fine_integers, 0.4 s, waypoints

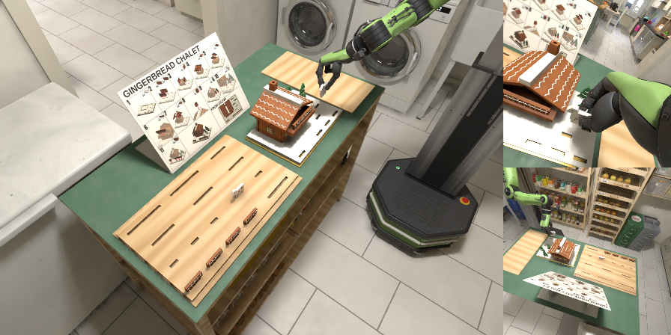R 474 -493 164, 17 1 -99, -4 -100 -1, 4, tips 15 36 125, 24 54 126, 6 56 125, -10 43 56. Base. Camera 1326 -131 836, -48 -39 -78, -62 79 -1
47366,-49268,16450,-31205,563,-2707,367,1511,3586,12472,2441,5352,12586,618,5553,12500,-997,4307,5577,0,0,0

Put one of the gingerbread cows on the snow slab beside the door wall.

47367,-49245,10199,-31188,560,-2694,0,1763,4705,12154,2218,4705,12342,546,5035,12244,-995,4267,5575,-17,0,-1
